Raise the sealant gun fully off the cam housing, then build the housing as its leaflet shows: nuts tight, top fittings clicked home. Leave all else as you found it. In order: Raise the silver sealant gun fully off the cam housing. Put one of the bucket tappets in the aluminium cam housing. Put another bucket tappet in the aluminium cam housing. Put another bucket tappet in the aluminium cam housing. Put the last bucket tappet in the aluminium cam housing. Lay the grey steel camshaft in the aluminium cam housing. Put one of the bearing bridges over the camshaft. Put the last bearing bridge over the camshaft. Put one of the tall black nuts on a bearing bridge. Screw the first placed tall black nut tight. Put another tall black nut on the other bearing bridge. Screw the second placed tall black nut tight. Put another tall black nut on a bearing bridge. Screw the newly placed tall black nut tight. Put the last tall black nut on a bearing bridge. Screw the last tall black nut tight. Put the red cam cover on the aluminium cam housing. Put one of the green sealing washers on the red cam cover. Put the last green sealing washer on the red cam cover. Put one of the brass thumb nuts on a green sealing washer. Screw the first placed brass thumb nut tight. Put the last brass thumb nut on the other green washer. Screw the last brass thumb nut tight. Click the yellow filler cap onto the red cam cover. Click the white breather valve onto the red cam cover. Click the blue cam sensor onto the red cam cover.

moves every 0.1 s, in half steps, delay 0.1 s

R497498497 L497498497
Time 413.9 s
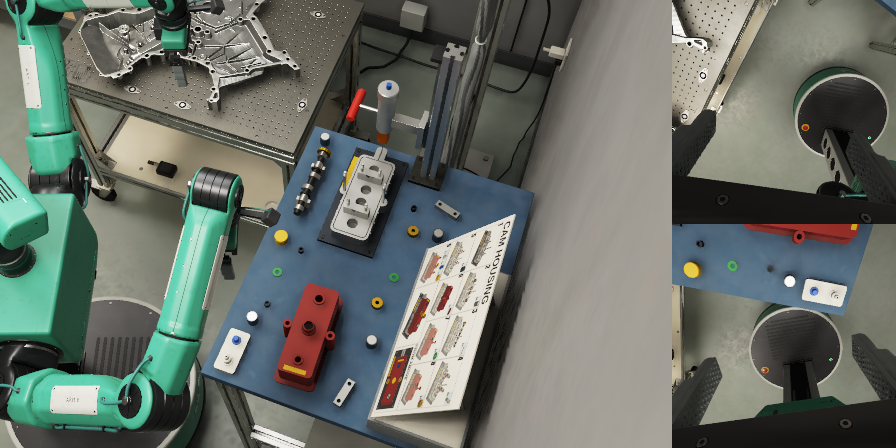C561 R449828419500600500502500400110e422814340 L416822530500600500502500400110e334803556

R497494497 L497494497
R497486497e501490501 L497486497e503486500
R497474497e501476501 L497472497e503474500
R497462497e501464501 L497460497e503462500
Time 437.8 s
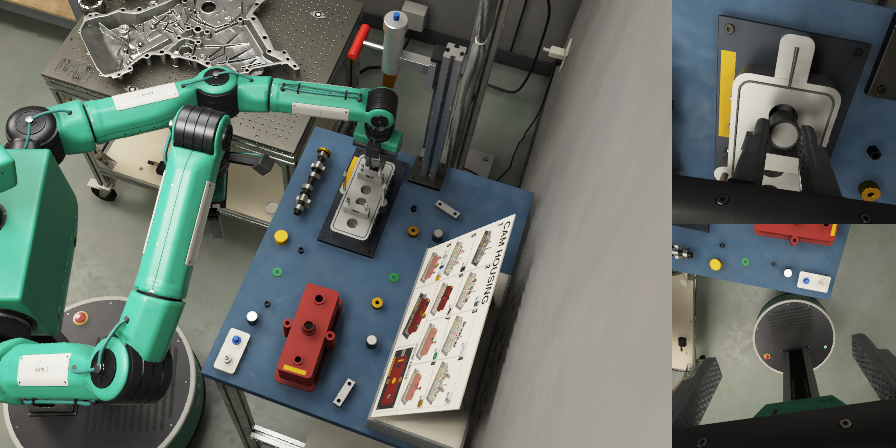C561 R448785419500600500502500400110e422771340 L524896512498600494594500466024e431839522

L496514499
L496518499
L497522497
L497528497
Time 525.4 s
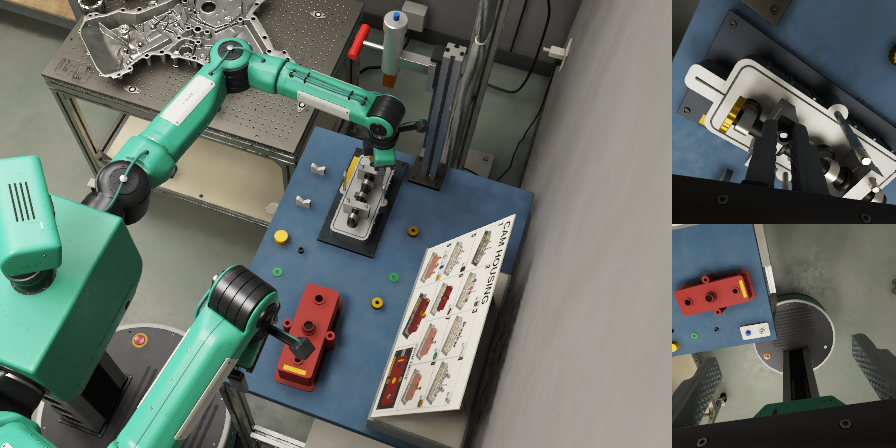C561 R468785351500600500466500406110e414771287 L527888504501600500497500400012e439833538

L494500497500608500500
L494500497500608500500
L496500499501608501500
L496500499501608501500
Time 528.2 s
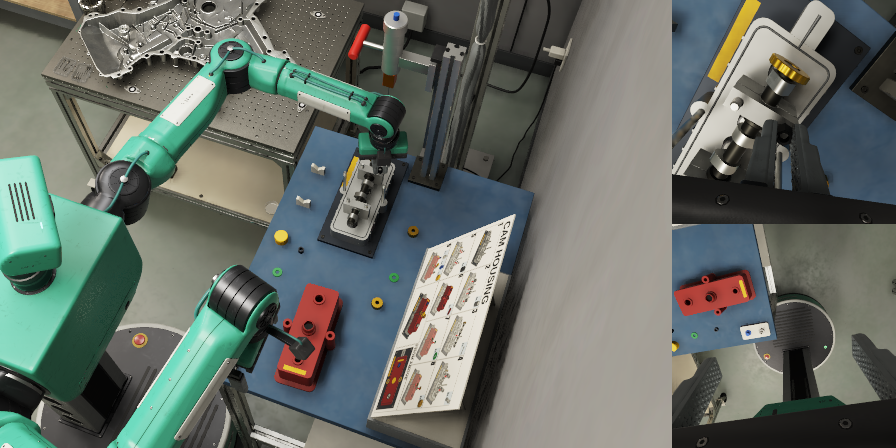C561 R468785351500600500466500406110e414771287 L526888504500600500600500497012e439833538

L497498497500608500500
L497498497500608500500
L497496497500608500500
L497496497500608500500e507496499
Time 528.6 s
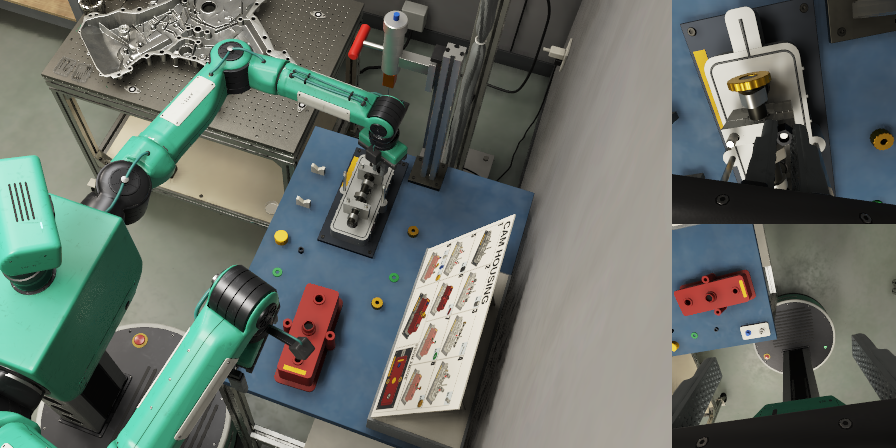C561 R468785351500600500466500406110e414771287 L526888504500600500569500428012e439833538

L497496497500610500500
L496496499500610500500
L496496499500606500500
L496496499500606500500
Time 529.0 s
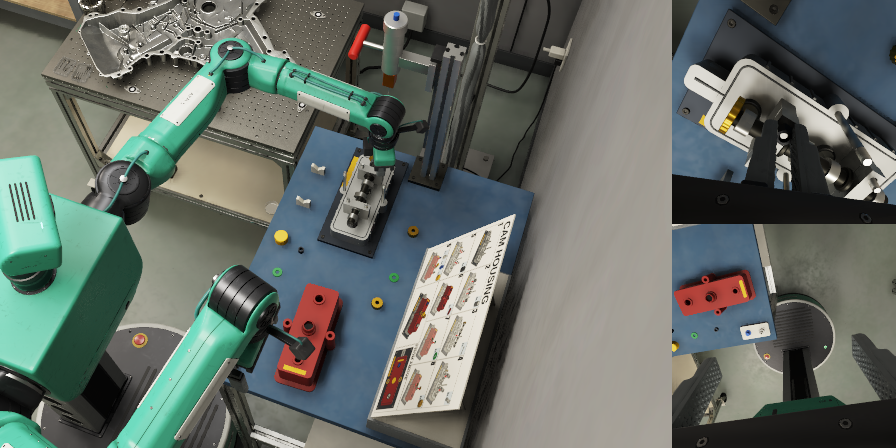C561 R468785351500600500466500406110e414771287 L527888504500600500497500400012e439833538

L497496497500608500500
L496496499500610500500
L496498499500610500500
L496498499500608500500
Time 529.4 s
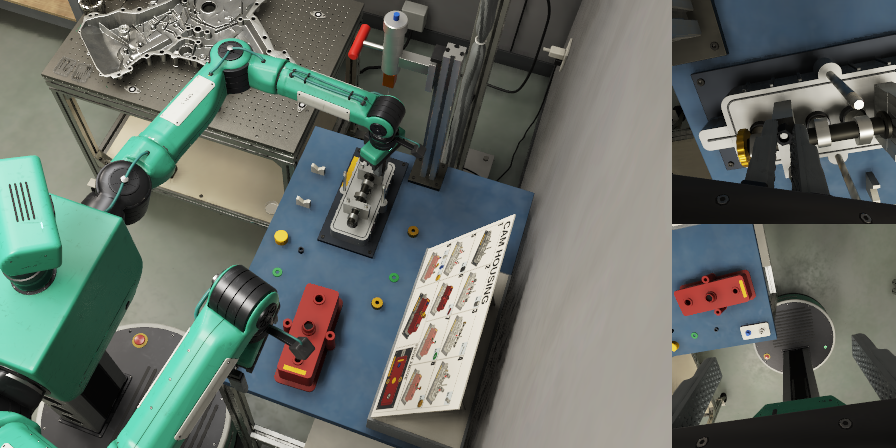C561 R468785351500600500466500406110e414771287 L526888504500600500427500431012e439833538

L496498499500600500500
L496498499500564500500
hold
L496498499500504500500
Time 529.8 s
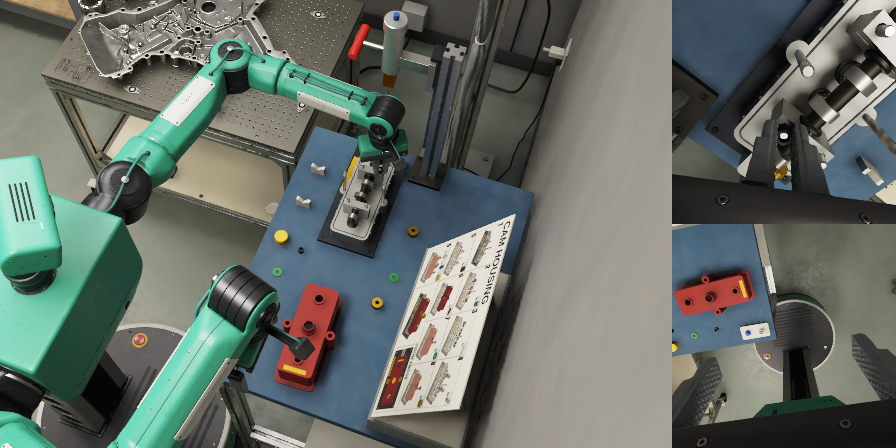C561 R468785351500600500466500406110e414771287 L526889504500600500402500482012e439833538

hold
hold
L497496500500456500514e507494499
L497496500500412500509
L497498500500392500500
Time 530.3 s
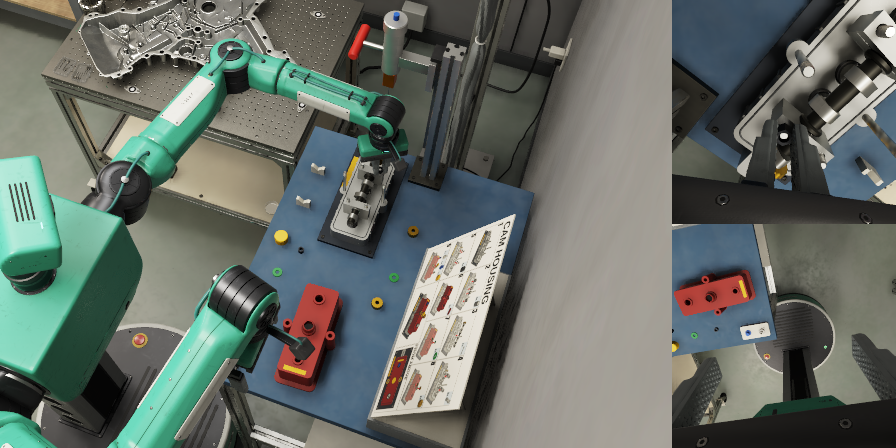C561 R468785351500600500466500406110e414771287 L526889504500600500404500472016e439833538

L499500499501392501500
L499498499501392501500
L499496499500392500500
L497496500499392499500
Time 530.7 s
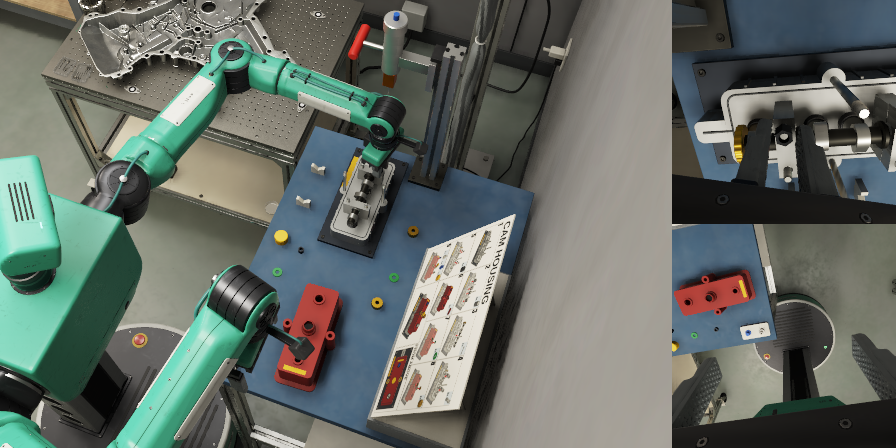C561 R468785351500600500466500406110e414771287 L527889504500600500452500412021e440833537

L496498499500392500500
L496498499500392500500
L499496499500390500500
L499496499500392500500
